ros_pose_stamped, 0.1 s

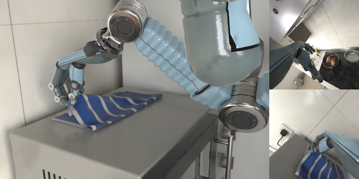R 498 -580 1329, 0 0 -100, 67 -75 0, 0, tips 16 87 123, 24 100 127, 7 100 126, -11 97 122, -27 100 106. L 515 -19 1519, 0 0 -100, -100 0 0, 108, tips 16 -23 126, 25 -155 127, 7 -155 127, -11 -156 122, -28 -156 103. Camera 485 45 1523, -21 -94 -27, -98 22 -2
right_pose: {position: {x: 0.4984, y: -0.5801, z: 1.3294}, orientation: {x: 0.934, y: 0.357, z: -0.001, w: 0.002}}
right_gripper: {position: 0.0000}
right_thumb: {thumb_x: 0.0165, thumb_y: 0.0868, thumb_z: 0.1231}
right_index: {index_x: 0.0243, index_y: 0.1001, index_z: 0.1269}
right_middle: {middle_x: 0.0066, middle_y: 0.0998, middle_z: 0.1263}
right_ring: {ring_x: -0.0109, ring_y: 0.0974, ring_z: 0.1222}
right_little: {little_x: -0.0275, little_y: 0.1003, little_z: 0.1062}
left_pose: {position: {x: 0.5146, y: -0.0188, z: 1.5192}, orientation: {x: 0.708, y: -0.706, z: 0.000, w: 0.001}}
left_gripper: {position: 0.1080}
left_thumb: {thumb_x: 0.0161, thumb_y: -0.0229, thumb_z: 0.1264}
left_index: {index_x: 0.0249, index_y: -0.1552, index_z: 0.1273}
left_middle: {middle_x: 0.0065, middle_y: -0.1551, middle_z: 0.1273}
left_ring: {ring_x: -0.0114, ring_y: -0.1558, ring_z: 0.1225}
left_little: {little_x: -0.0280, little_y: -0.1557, little_z: 0.1031}

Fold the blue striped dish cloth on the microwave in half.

right_pose: {position: {x: 0.4981, y: -0.5800, z: 1.3292}, orientation: {x: 0.934, y: 0.357, z: 0.001, w: 0.005}}
right_thumb: {thumb_x: 0.0181, thumb_y: 0.0987, thumb_z: 0.1169}
right_index: {index_x: 0.0225, index_y: 0.0879, index_z: 0.1229}
right_middle: {middle_x: 0.0064, middle_y: 0.0949, middle_z: 0.1244}
right_ring: {ring_x: -0.0109, ring_y: 0.0978, ring_z: 0.1223}
right_little: {little_x: -0.0275, little_y: 0.1002, little_z: 0.1061}
left_pose: {position: {x: 0.5144, y: -0.0187, z: 1.5193}, orientation: {x: 0.708, y: -0.706, z: 0.000, w: 0.001}}
